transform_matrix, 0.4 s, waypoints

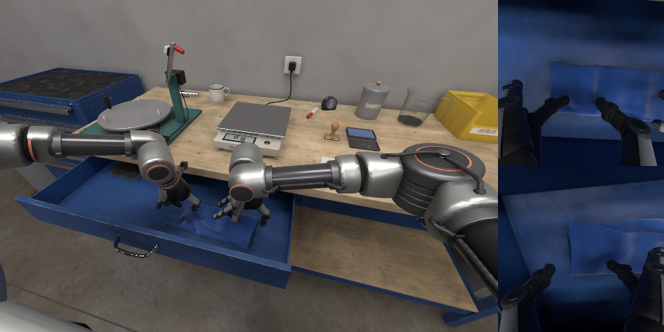R 485 117 70, 0 0 -100, 1 100 0, 80, tips 0 -50 145, 23 100 131, 0 48 147, -23 102 129. L 484 332 69, 21 0 -98, -1 -100 0, 39, tips 0 31 144, 23 -90 139, 0 -25 145, -23 -90 139. Base. Camera 132 21 600, 74 19 -65, 25 -97 0
right matrix: -1.000 0.007 0.003 0.485 0.007 1.000 -0.003 0.117 -0.003 -0.003 -1.000 0.070; gripper: 0.080; thumb: 0.000 -0.050 0.145; index: 0.023 0.100 0.131; middle: 0.000 0.048 0.147; ring: -0.023 0.102 0.129
left matrix: 0.979 -0.007 0.206 0.484 -0.007 -1.000 0.000 0.332 0.206 -0.002 -0.979 0.069; gripper: 0.039; thumb: 0.000 0.031 0.144; index: 0.023 -0.090 0.139; middle: 0.000 -0.025 0.145; ring: -0.023 -0.090 0.139
base: 0.000 0.000 0.000

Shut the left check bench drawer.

right matrix: -1.000 0.007 -0.001 0.485 0.007 1.000 -0.005 0.115 0.001 -0.005 -1.000 0.109; index: 0.023 0.103 0.128
left matrix: 0.979 -0.007 0.204 0.484 -0.007 -1.000 0.001 0.336 0.204 -0.002 -0.979 0.108; gripper: 0.080; thumb: 0.000 0.050 0.145; index: 0.023 -0.102 0.129; middle: 0.000 -0.048 0.147; ring: -0.023 -0.102 0.129
